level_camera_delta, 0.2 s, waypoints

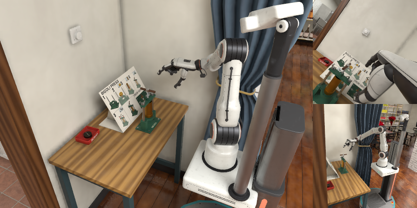R 72 720 1359, -56 82 15, -78 -58 22, 75, tips 21 1 177, 21 132 178, 9 62 106, -14 57 94, -30 55 85. Base. Camera 1889, 0 55 83, 100 0 0

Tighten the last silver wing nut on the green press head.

done
